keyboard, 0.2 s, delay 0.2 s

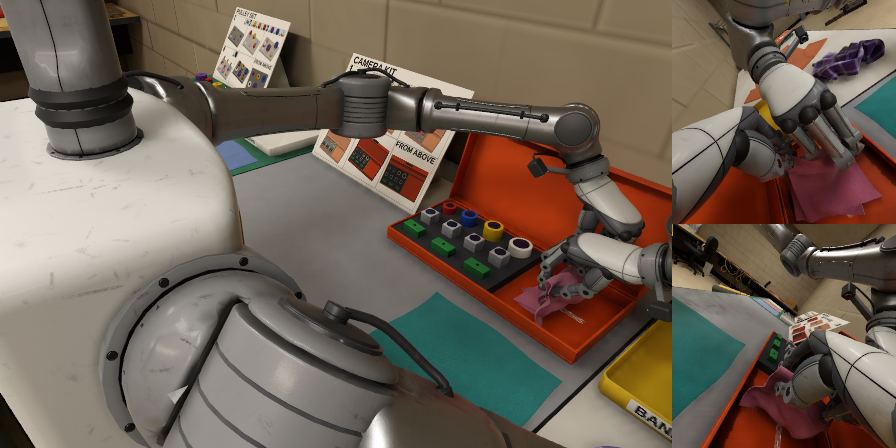R 357 510 569, -22 93 30, -55 -37 75, 0, tips 18 46 132, 25 63 135, 7 63 134, -10 44 65. L 429 490 604, 0 100 0, -60 0 80, 0, tips 18 -48 133, 29 -58 137, 5 -39 127, -11 -47 60. Base. Camera 585, 0 56 83, 100 0 0

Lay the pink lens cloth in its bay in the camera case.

R> z5 thumb -1 -1 1 index 0 1 1 middle 0 0 1 ring 0 -1 1
